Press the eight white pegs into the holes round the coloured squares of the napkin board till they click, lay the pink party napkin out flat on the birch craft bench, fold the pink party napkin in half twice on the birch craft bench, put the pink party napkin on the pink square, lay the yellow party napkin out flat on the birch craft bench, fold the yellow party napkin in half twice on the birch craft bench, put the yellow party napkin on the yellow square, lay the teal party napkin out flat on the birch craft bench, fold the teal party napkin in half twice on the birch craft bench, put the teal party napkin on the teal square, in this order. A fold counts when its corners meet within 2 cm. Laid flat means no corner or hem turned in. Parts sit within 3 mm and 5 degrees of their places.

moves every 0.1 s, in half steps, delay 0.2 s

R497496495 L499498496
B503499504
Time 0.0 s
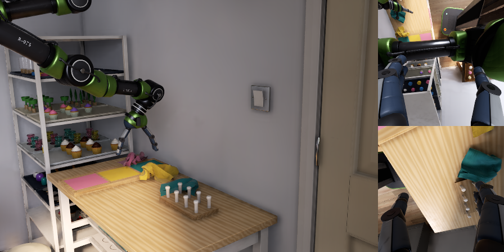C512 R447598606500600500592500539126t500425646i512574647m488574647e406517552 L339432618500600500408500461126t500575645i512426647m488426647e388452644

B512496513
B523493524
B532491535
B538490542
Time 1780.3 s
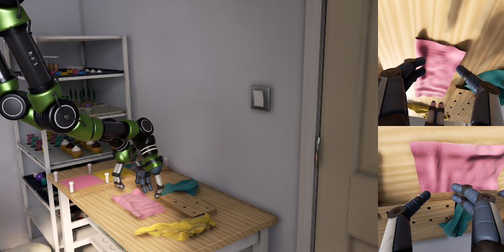C512 R462633582495599514438486577040t500471646i512528646m488528646e400548525 L436635611505599489575504566060t500539646i512462646m488462646e339549593

R499512504502532509500 L496512479511510506500
R501520506502528509500 L496518481511508506500
R501530506501520504500 L496528487
R501536504 L498532491
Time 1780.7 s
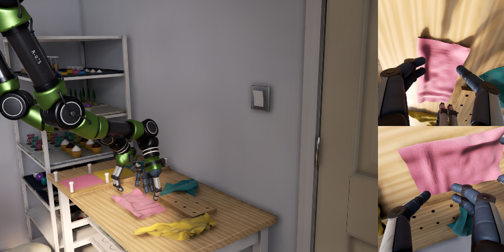C512 R462635583493598517456482588040t500471646i512528646m488528646e404546528 L436636607500600497578502562060t500539646i512462646m488462646e341549592

R500528500 L496526497
hold
L498504500
hold
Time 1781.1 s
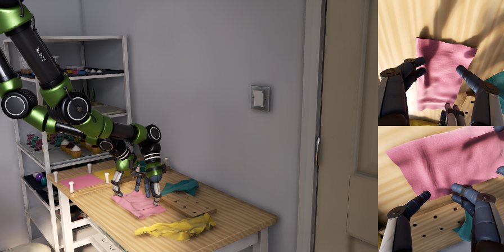C512 R463640583493598517462481590040t500471646i512528646m488528646e408543532 L435641606499600499579502561060t500539646i512462646m488462646e344548591

hold
hold
R498502500 L500500500
R498504500 L500504500
R496508499 L502508502
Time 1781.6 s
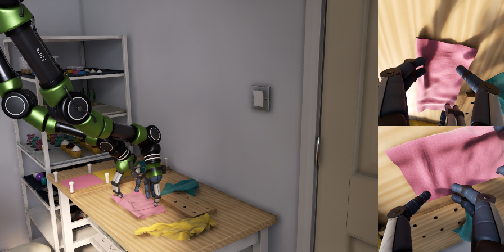C512 R463640583493598517462481590040t500471646i512528646m488528646e408543532 L435641606499600499579502561060t500539646i512462646m488462646e344548591

R494510499 L504510503
R494510499502502502500 L503512505
R496510499 L502512502
R496512497 L500512502
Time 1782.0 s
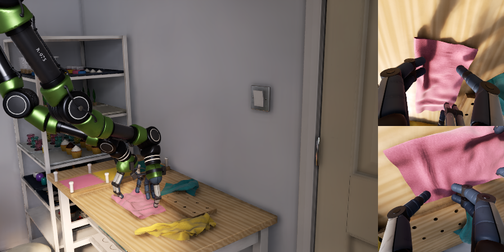C512 R463642583493598517462481590040t500471646i512528646m488528646e408543533 L436643606499600499579502561060t500539646i512462646m488462646e346547591

R498512498 L500512500
R498510498 L498510500
L498508500
R498504500
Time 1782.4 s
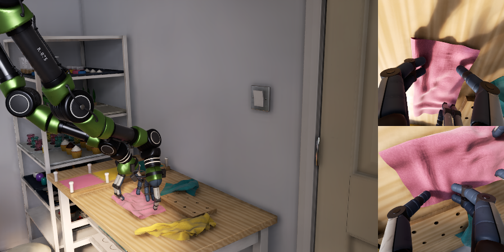C512 R462644583492598518463480591040t500471646i512528646m488528646e409542534 L436645607499600499579502561060t500539646i512462646m488462646e348546591

hold
L498504500500500502500
R498498500 L498500500
hold
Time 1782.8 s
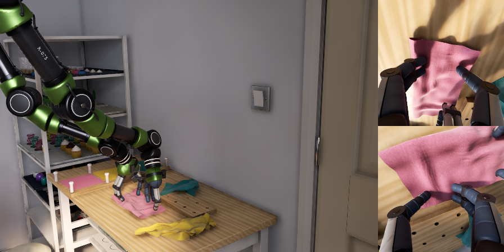C512 R463644583492598518463480591039t500472645i512528646m488528646e410541535 L437646607499600499579501561059t500539646i512462646m488462646e348546591

hold
L498500500500500500500t500501500
hold
hold
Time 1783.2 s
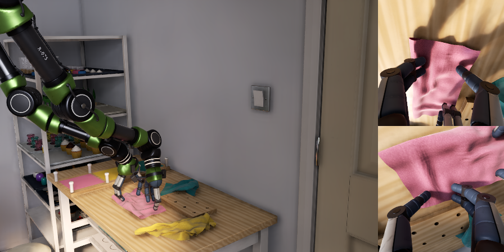C512 R463644583492598518463480591040t500471645i512528646m488528646e410541535 L437646607499600499579501561059t500539646i512462646m488462646e349546591

R498500500t500499500 L496500499
hold
Rt500499501
L498502500
R498502500
hold
Rt500498500
hold
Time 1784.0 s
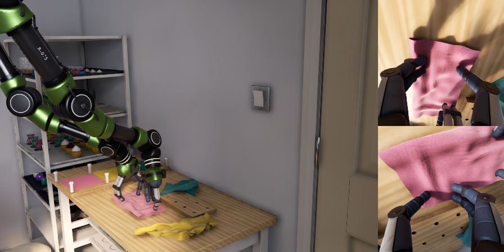C512 R463644583492598518463480591040t500471646i512528646m488528646e410541535 L437646607499600499579501561060t500539645i512462646m488462646e349546591

hold
R496502501500498500500 L494502501500498502500
R493500505500494500500 L488502500500494502500
R490500508500490500500t500498501 L484502501500492502500
R488500510502490500500 L479502502500490502500
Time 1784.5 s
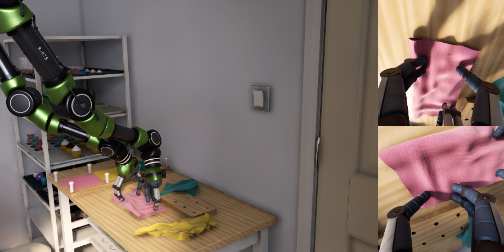C512 R462644583492598518462481591040t500471645i512528646m488528646e410541535 L436646607499600500579501562060t500539645i512462646m488462646e349546591

R487500512502490500500 L477502502500490502500
R487500512502490500500 L477502502500488502500
R487500512500488500500t500501500 L477502502500488500500t500499500
R487498512500488500500 L477502502500488500500
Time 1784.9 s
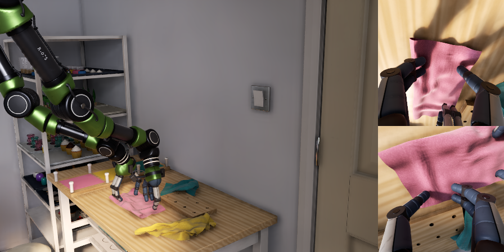C512 R461644585492598517457481588042t500469646i512528646m488528646e409541535 L434646607499600499575501566061t500540645i512462646m488462646e346547591

R488498508500490500500 L482502500
R493498505t500501500 Lt500499500
Rt500501500 L492500498500498502500
Lt500498500
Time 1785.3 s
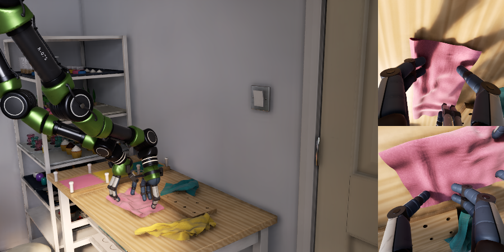C512 R459644587490598516452481585041t500470646i512528646m488528646e408542536 L431646608499600500571501570060t500540645i512462646m488462646e343548591

Li500499500
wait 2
R498500500 L498502500
hold
R498502500
Lt500499501
hold
R496502499t500500499
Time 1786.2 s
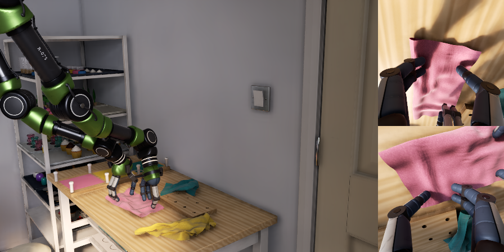C512 R459644587490598516451481585040t500471646i512528646m488528646e408541536 L431646608499600500571501570059t500539645i512462646m488462646e343548591

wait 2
R498500500
Lt500501500
R498500500t500500501
hold
R498502500t500499501
R498502500 L498500500
hold
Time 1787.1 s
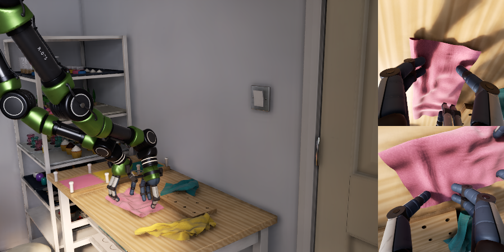C512 R459644587491598516451481585040t500471645i512528646m488528646e408541536 L431646607499600500571501570060t500539646i512462646m488462646e343548591

hold
R498502500502500500500t500499501
hold
Lt500500499
hold
R498502500
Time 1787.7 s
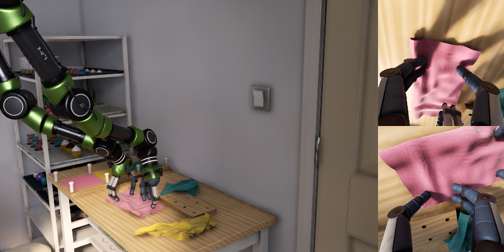C512 R459644587491598516451481585040t500471646i512528646m488528646e408541536 L430646607499600500571501570060t500539646i512462646m488462646e343548591

L498500500
L498502500
R498500500 Lt500500501
Rt500498500
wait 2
R496500501500498500500 L494502499498496500500
R493500507500494500500 L486502499498492500500
R488500510500488500500 L480502500500488502500
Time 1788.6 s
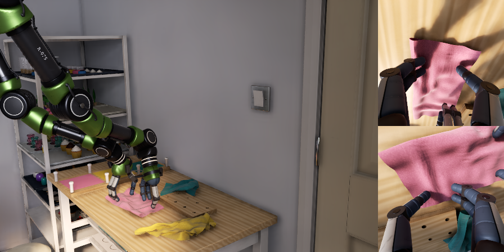C512 R459644587490598517451481585040t500471645i512528646m488528646e408541536 L431646608499600500571501570060t500539645i512462646m488462646e343548591

R485500513502486500500 L475502501500488502500
R485500515502486500500 L473502501500486502500
R485498515500486500500 L474502499500486502500
R485498515500486500500t500501500 L474502499500484502500
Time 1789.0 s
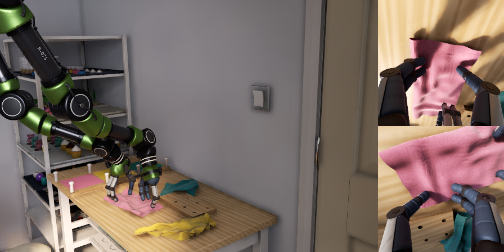C512 R458644588490598516447481583041t500470645i512528646m488528646e408541536 L428646608499600499567501574060t500540646i512462646m488462646e341549591

R485498515500486500500 L476502499500486502500
R485498515502486500500 L476502499500486500500
R485498515502484500500 L476502499500486500500
R485498513500486500500 L476502499500484502500t500499500
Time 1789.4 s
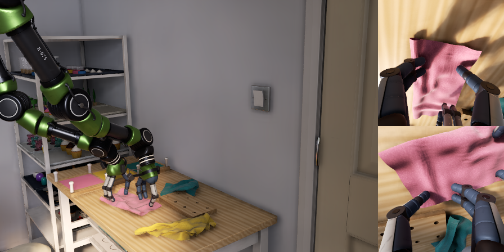C512 R456644591488598515440481578041t500470645i512528646m488528646e407541537 L425646608499600499561501579060t500540646i512462646m488462646e338550590

R485500513500486500500 L476502497498484502500
R487502516500486500500 L478502498498484502500
R487502516500486500500 L478502498500486500500
R485502515500486500500 L478502498500486502500
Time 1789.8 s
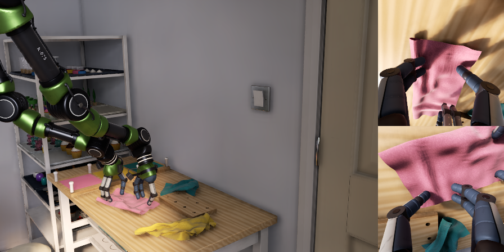C512 R453644594487598514434481573041t500470645i512528646m488528646e406541538 L421646607499600499554501584060t500539646i512462646m488462646e335551590

R485500513500486500500 L478502498500486502500
R487500514500486500500 L480502498500484502500
R487498514502486500500 L480502496500484500500
R487498514502486500500 L480502496500484500500
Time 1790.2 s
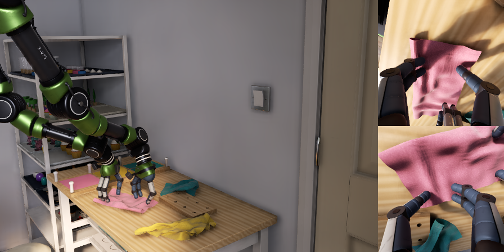C512 R451644596486598513428481567040t500471645i512528646m488528646e405541540 L418646607499600499547501588060t500539645i512462646m488462646e333551590

R487498514502486500500 L480502496498486500500
R487498512500484500500 L482502497498486502500
R487498512500484500500 L482502497500486502500
R487498512500486500500 L483502495500486502500
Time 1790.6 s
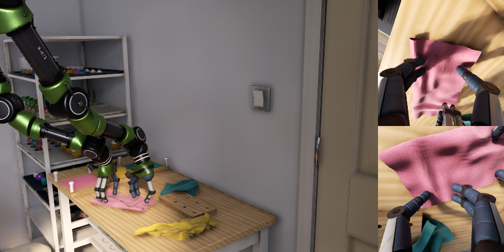C512 R449644598485598512423481561040t500471645i512528646m488528646e404541540 L415646607500600499539501592060t500539645i512462646m488462646e331551589

R489500512500486500500 L483502495500486502500
R489500512500486500500 L485502495500484502500
R489502512500486500500 L485502495500484500500
R487502512500486500500 L485502493500484500500
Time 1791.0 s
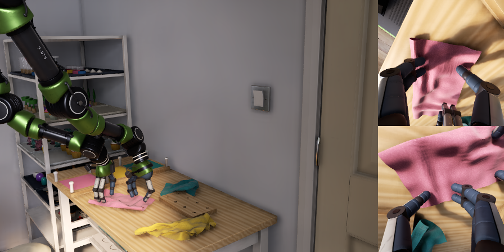C512 R447644601484598510418481554040t500471645i512528646m488528646e404540541 L413646606499600499532501595060t500539645i512462646m488462646e330552589

R487500512500486500500 L487502493498486500500
R488500510502486500500t500501501 L487502493498486502500
R490498510502486500500 L489502494498486502500
R490500510500486500500 L489502492500484502500
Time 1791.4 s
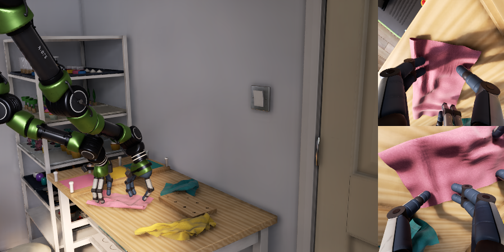C512 R446644603483598509414481547040t500471645i512528646m488528646e403540543 L411646605499600499523501597060t500539645i512462646m488462646e330552589

R490500510500486500500 L489502492500484500500
R492500509500488500500t500499500 L491502494500488500500
hold
hold
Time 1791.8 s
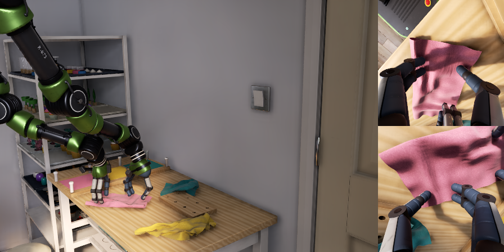C512 R444644605483598508410481540039t500472646i512528646m488528646e403539544 L410646604499600499515501599060t500539645i512462646m488462646e330552589

L496500497498498502500
Rt500499500
hold
L500502500
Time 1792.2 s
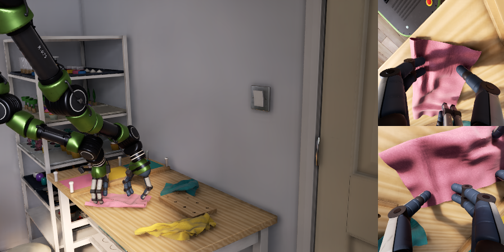C512 R444644605483598507409481537040t500471646i512528646m488528646e403539544 L409646604499600499512501599060t500539645i512462646m488462646e330552589

L500502500500498500500
R495500503502494500500t500499500 L497502495500494500500
R493500507500488500500 L493500493500488500500
R492500511500482500500t500499500 L492500490498484500500
R491500513500480500500t500499500 L494502489498480500500
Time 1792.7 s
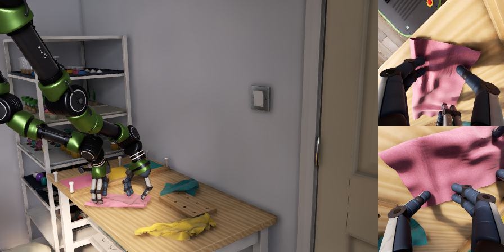C512 R444644605482598507409481536040t500471646i512528646m488528646e403539544 L409646604499600499511501599060t500539645i512462646m488462646e330552589

R491500513500480500500 L496502487498480500500
R492500511500480500500 L496502487500480500500
R492498509500480502500 L497500485500480500500
R492500509502480502500 L497502485500480502500
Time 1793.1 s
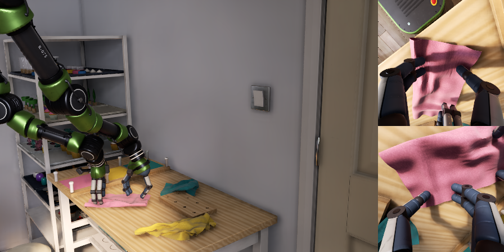C512 R443644608482598505405481526040t500471645i512528646m488528646e402539545 L408646602500600499501501600060t500539645i512462646m488462646e331551588

R492500509502480500500 L497502485498480502500
R492500509500480500500 L498500487498480500500
R492500509500482500500 L499502485498480500500
R490500510500482500500 L499502485500480500500
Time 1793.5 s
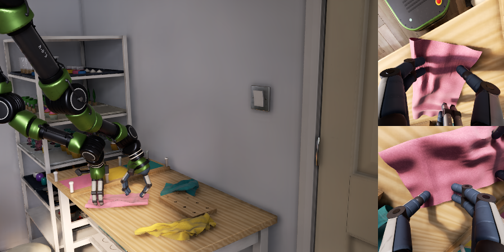C512 R442644609481598503403481515040t500471645i512528646m488528646e402538546 L408646600499600499490501599060t500539645i512462646m488462646e333551588

R490500510500480500500 L499502485500480502500
R490500508500480500500 L499500485500480502500
R490500508502480500500 L501500486498480500500
R490500508502480500500 L500502488498480500500
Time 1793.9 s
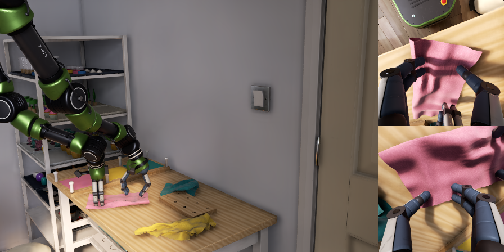C512 R440644611481598501402481504040t500471645i512528646m488528646e402538547 L408646598500600499478501598060t500539645i512462646m488462646e335550587

R490500508500480500500 L502502488498480500500
R490500508500482500500 L501502486500480500500
R489500506500482502500 L503500486500480500500
R489500506500480502500 L503500486500480500500
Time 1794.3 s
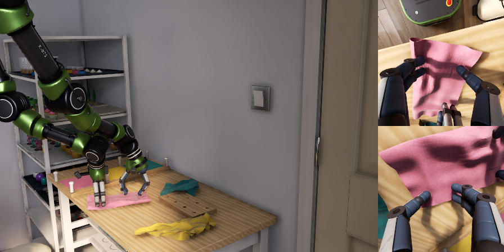C512 R439644613481598499402481493040t500471645i512528646m488528646e401538547 L408646596500600499467501595060t500539645i512462646m488462646e338550587

R489500506500480500500 L503502486498480500500t500498500
R489500506500480500500 L503502486498480500500
R489498506502480500500 L503500486498480500500
R489498506502480500500 L505500487498480500500t500499501
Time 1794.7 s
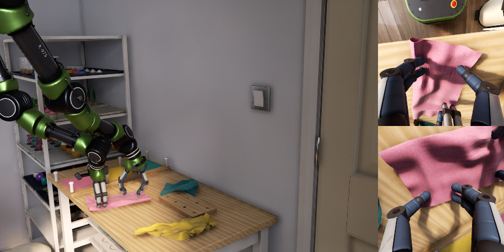C512 R438644614481598496403481482040t500471645i512528646m488528646e401538548 L409646594500600499457500590060t500539645i512462646m488462646e341549586

R487500506500482500500 L504502489500482500500
R485502503500482502500t500501500 L509500487498482500500
R484504501500480502500 L511500486498480500500
R484506501500480500500 L513498486498480500500
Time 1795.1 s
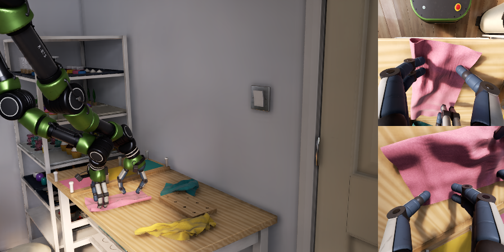C512 R436644615482598495406481471041t500470645i512528646m488528646e400538547 L409646592499600500447500585059t500539646i512462646m488462646e344548586

R484508497 Lt500499500
R484510491498492502500 L516496493497492495500m500498501
L517496495
Li500499501
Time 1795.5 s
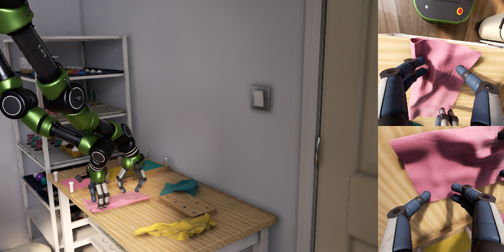C512 R436643617483598494409482462040t500471645i512528646m488528646e400538548 L408646591498600500439499579059t500539646i512463646m488463646e346547585

Lm500497501
hold
hold
R496490491 Lm500496501
R493480484 Li500498501
